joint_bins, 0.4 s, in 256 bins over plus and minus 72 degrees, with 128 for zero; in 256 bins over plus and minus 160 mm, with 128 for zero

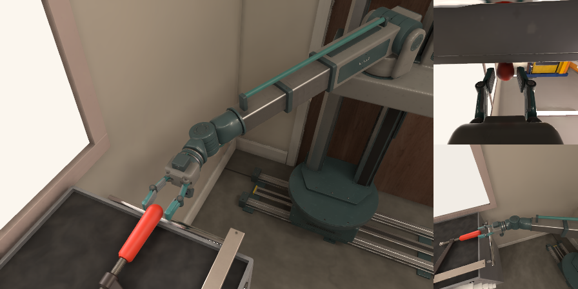R joints 32 82 135 131 99 -31 -102, 891 -379 29, 100 -1 -3, 1 100 -1, 44. Torso joints 605. Camera 1261 -77 669, -66 -29 -70, -41 91 0

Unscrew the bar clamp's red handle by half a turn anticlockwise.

128 128 127 127 128 128 128 160 128
